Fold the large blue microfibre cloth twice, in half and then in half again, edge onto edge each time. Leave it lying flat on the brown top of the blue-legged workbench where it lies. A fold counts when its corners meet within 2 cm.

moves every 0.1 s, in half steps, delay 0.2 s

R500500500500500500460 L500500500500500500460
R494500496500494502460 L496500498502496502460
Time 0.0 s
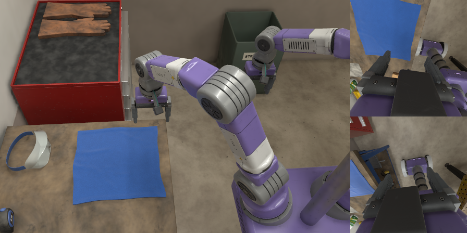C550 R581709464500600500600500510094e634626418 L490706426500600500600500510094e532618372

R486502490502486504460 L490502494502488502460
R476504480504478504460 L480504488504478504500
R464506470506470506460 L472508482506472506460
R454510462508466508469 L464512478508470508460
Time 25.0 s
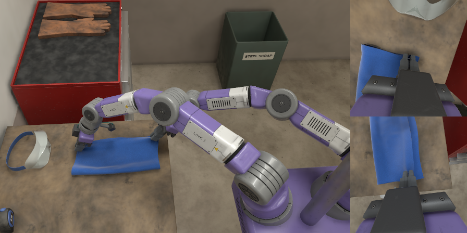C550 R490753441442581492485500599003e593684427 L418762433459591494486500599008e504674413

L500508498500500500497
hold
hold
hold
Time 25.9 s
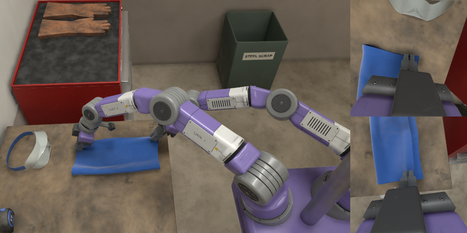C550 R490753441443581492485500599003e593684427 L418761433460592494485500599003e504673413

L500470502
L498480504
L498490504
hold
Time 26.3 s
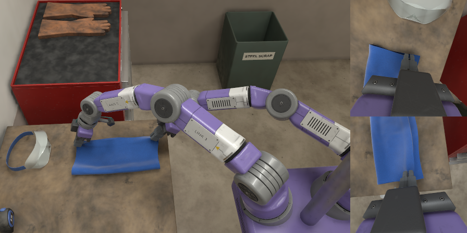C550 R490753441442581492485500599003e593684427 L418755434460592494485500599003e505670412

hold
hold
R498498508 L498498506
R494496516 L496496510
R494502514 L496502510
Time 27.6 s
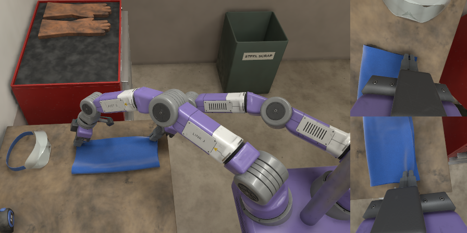C550 R489759445443581491485500599003e590692424 L417760436460592494485500599003e504676413

hold
hold
hold
hold
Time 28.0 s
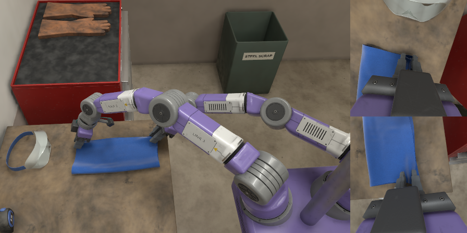C550 R489759445443581491485500599018e590692424 L417760436460592494485500599018e504677413

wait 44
R502498500 L500498500500502500500
R508486504500506500500 L500490500500510500500
R520470512500514500500 L500482500500518500500
R536454520500522500500 L500472498500526500500
R548448524498526498500 L502468498500532500500
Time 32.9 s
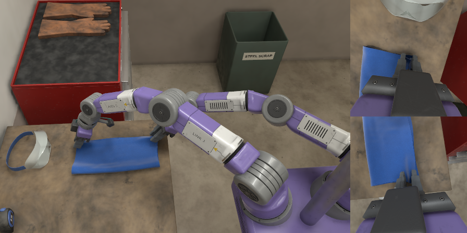C550 R491756446442581494490500600018e593686427 L417758436460592496492501600018e504674412

R558450529498526498500 L502468496500534500500
R566454531500526498500 L502472494498534498526
R574456535500528498500 L504474494498534498500
R578458537498528498500 L504476494500534500500
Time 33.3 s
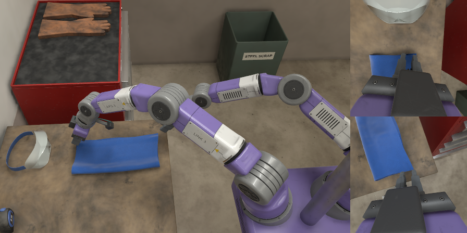C550 R503745452443582506510500599018e602666431 L417751435461592506517501598018e503665406

R582462539498526498500 L504478494500534500500
R584466541498526498500 L504480494500534498500
R588470541500526498500 L504482494500534498500
R590472541500526498500 L504484492500534500500
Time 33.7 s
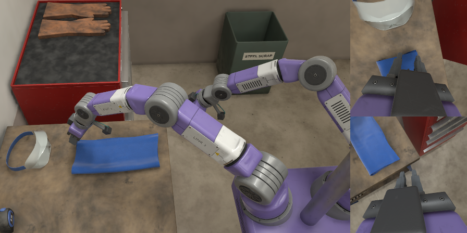C550 R521736461446582516531501595018e613649429 L418746434464592515542501591044e501659399

R590474541498526498500 L504486490500534500500
R592478543498526498500 L504488492500534498500
R592482543500526498500 L504492492500534498500
R592482543500526498500 L504494492500534500500
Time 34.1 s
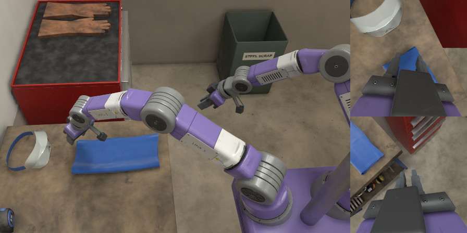C550 R541731470451583526549502587018e623637426 L419743432470592524564501577044e499656391

R590482541498526498500 L506496492500534500500
R590486541498528498500 L506498492500534498500
R588488541500528498500 L506502492500534498500
R584490539500526498500 L506506492500534500500
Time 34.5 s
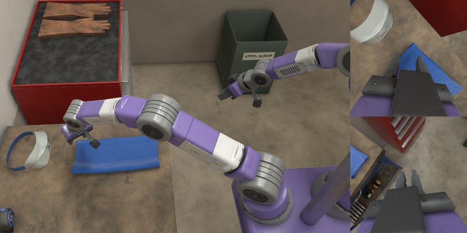C550 R561727479458584535566502575018e631630422 L420742430477592531582501557044e496657385

R580492535500526498500 L506506492500534500500
R576494533498528498500 L504508492500534498500
R566494531498528498500 L504512492500536498500
R560496529500526496500 L504516494500534500500
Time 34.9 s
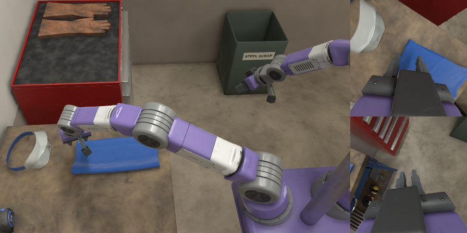C550 R579725487467584543580501560018e636627419 L422743429487593535594501534044e494661381

R548496522500522498500 L504514496500526500500
R538498516500516498500 L504514496500520500500
R530500512 L504516496
R522500510500502500500 L500516498
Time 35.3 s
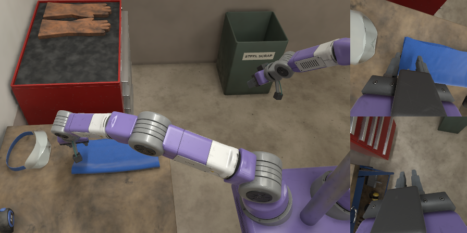C550 R590724492475585547589500546018e636625417 L423747428495593537599500513044e491667380

R514498506 L500510498500500500500
L500504500
hold
hold
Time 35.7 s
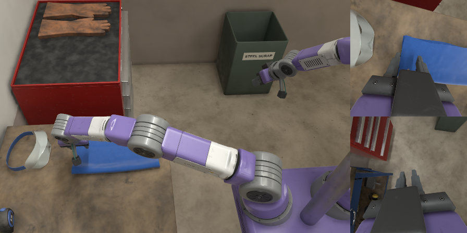C550 R593724494476585547589500545018e638625418 L423749427495593537599501512044e491668379

L502512500
L506526502
L506542502498498498500
L506550502
L506544502500498500500
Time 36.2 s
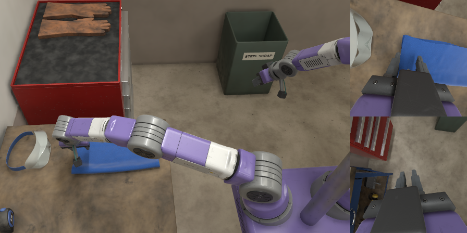C550 R593724494476585547589500545018e638625418 L423753428495593537599500512044e490670380

L504530500
R500500500 L502518500
L500510500
L500504500
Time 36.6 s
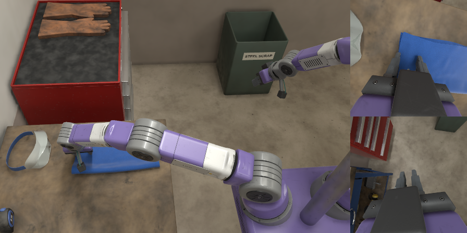C550 R593724494476585547589500545018e638625418 L424761428495593537599500514044e489674380

L500502500
hold
hold
L500502500
L500504500
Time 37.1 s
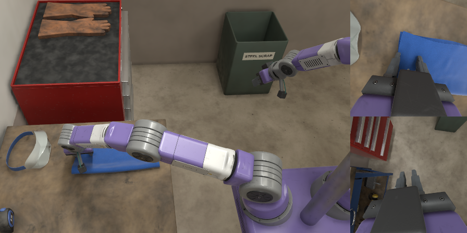C550 R593724494476585547589500545018e638625418 L424762428495593537599500514044e489674380

L500506500
hold
L500506500500500500492
hold
L500506500
L500508500
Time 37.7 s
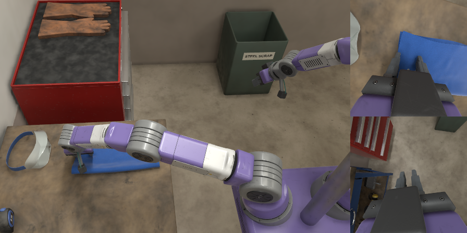C550 R593724494476585547589500545018e638625418 L424762428495593537599500514044e489674380

L500508500500500498492
hold
L502508500500500500492
hold
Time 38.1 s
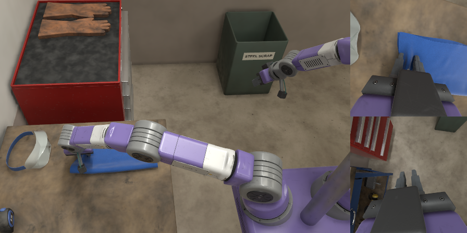C550 R593724494476585547589500545018e638625418 L424762428495593537599500514029e489675380

L502508500498500500492
hold
L500508500500500498494
hold
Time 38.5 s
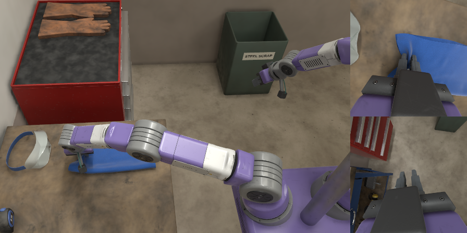C550 R593724494476585547589500545018e638625418 L424762428494593537599501514014e489674381

L500510500500500500497
hold
L502508500500500500497
hold
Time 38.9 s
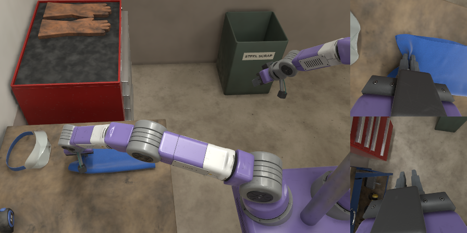C550 R593724494476585547589500545018e638625418 L424762428494593537599501514008e489675380

L500508500498500498497
hold
hold
L506478500500500502500
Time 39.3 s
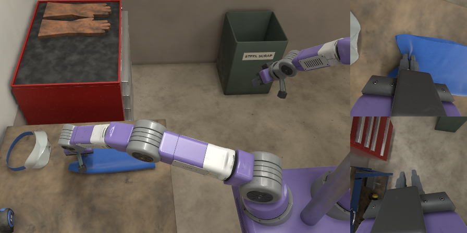C550 R593724494476585547589500545018e638625418 L424762428495593537599500514008e489675381

L514452502500500506500
L534430504500500510500
L558422507498502510500
L576428511498502510500
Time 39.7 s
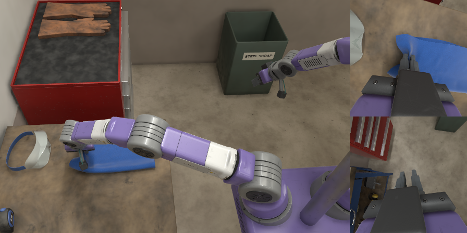C550 R593724494476585547589500545018e638625418 L430751428490593536599505514008e493663379

L586446513500500510500
L578466509500500508500
L566480507498500506500
L550490506498500504500
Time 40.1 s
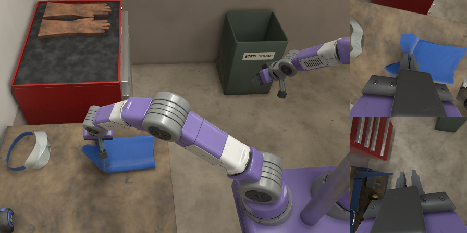C550 R593724494476585547589500545018e638625418 L445741431484592536598512514008e504641377

L534496506500502504500
L518500502
hold
hold
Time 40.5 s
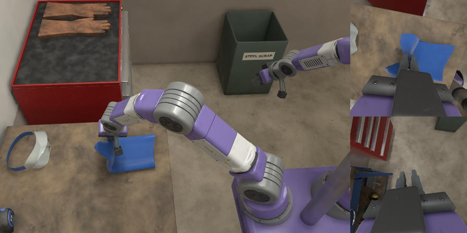C550 R593724494476585547589500545018e638625418 L453740432482592536598515513008e509636377

hold
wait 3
L518498504498500506500
L538498506498500514500
L552508508498500520500
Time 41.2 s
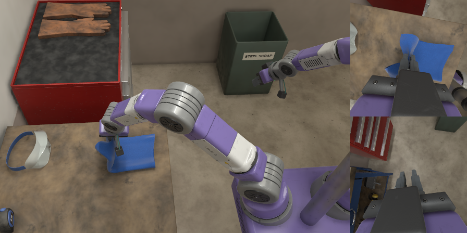C550 R593724494476585547589500545018e638625418 L453740432481592535598515513008e510635378

L556522509496500522500
L554538511496502522500
L550548510498502520500
L540548506498500518500
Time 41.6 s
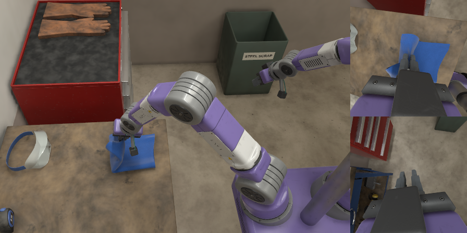C550 R593724494476585547589500545018e638625418 L466744434467588533594531512008e517631386

L528540502498500514500
L518530500498500510500
L512520500498500508500
L506512500
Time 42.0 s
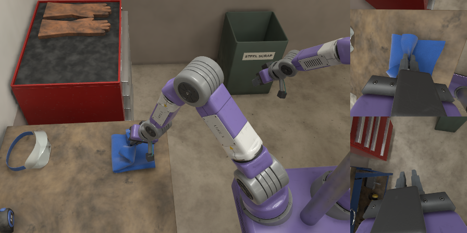C550 R593724494476585547589500545018e638625418 L473753435458585532591541511007e521634399

hold
L500500500
hold
L500500500
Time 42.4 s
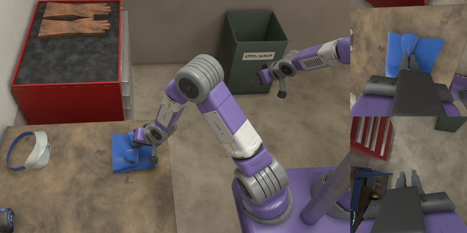C550 R593724494476585547589500545018e638625418 L474755435457584532590542511007e521635401

L502500500500504500500
L508498500500512500500
L514496498500520500500
L516498498500522500500
L514502500500520500500
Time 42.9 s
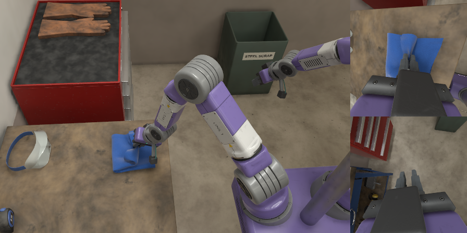C550 R593724494476585547589500545018e638625418 L475754435459584534591542505007e520634398

L510508500500512500500
L504510500
hold
hold
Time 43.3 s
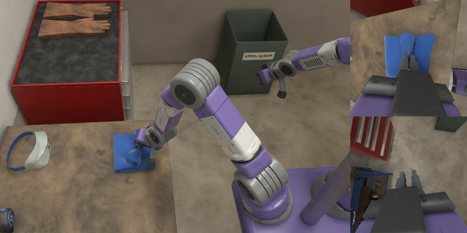C550 R593724494476585547589500545018e638625418 L478755435463584539591542495007e518635396

hold
L502506500
L502512500500500500514
hold
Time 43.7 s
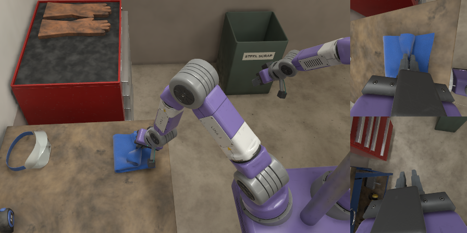C550 R593724494476585547589500545018e638625418 L478756435463584539591542495007e517635397

hold
L500500500500502500500
hold
hold
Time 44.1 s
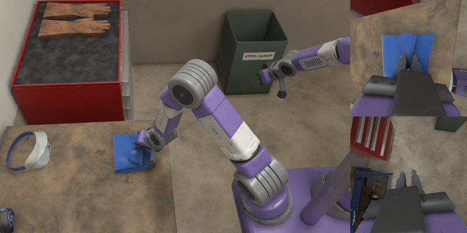C550 R593724494476585547589500545018e638625418 L478757435463584539591542495021e517636397

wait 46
L502500500
L506492502496498496500
L512482502494496492500
L520464504490492488500
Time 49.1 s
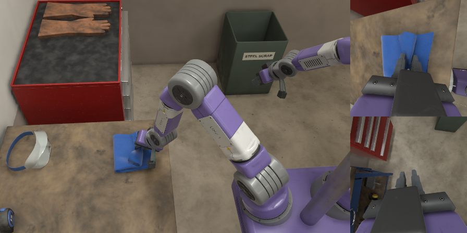C550 R593724494476585547589500545018e638625418 L479756435464586537591540495021e518636397

L528450502484488482500
L524440502482486478500
L516438500482486476500
L502440496480486476500
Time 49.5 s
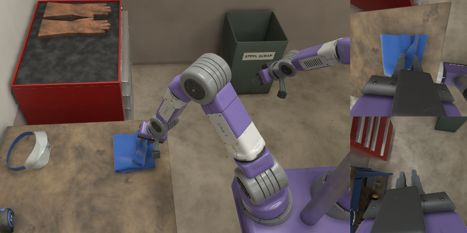C550 R593724494476585547589500545018e638625418 L483747435473592527596529499021e527627394

L490440490480486478500
L476442484480486478500
L464446480482486478540
L460458480484488482540
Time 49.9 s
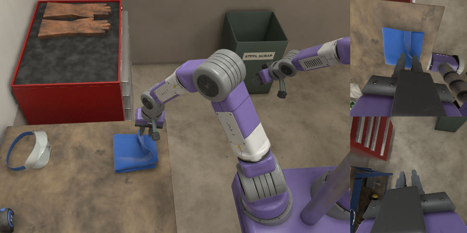C550 R593724494476585547589500545018e638625418 L482733433487599511599512506021e531624392

L462470482488492484540
L470480486492494490540
L478488488494496494540
L490496494498498496540
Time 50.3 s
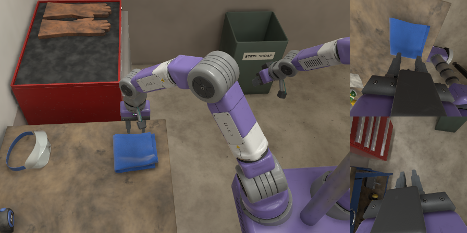C550 R593724494476585547589500545018e638625418 L474726429499600502599501513054e527627394

hold
L500500500
hold
hold
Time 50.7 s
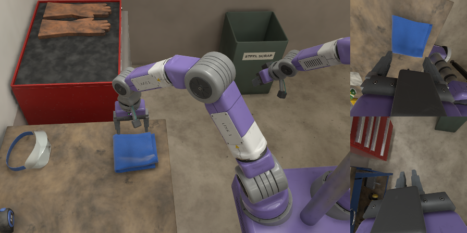C550 R593724494476585547589500545018e638625418 L473725429501600501599499514094e526627394

hold
hold
hold
hold
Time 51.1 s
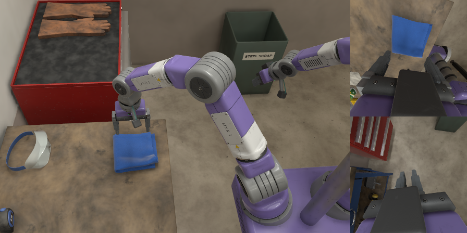C550 R593724494476585547589500545018e638625418 L473725429501600501599499514094e526627394

hold
hold
hold
hold
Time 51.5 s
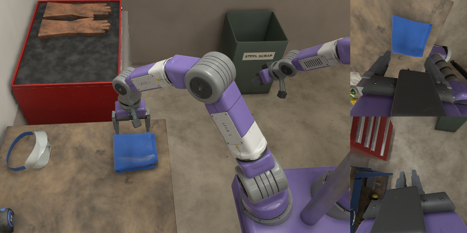C550 R593724494476585547589500545018e638625418 L473725429501600501599499514094e526627394

done
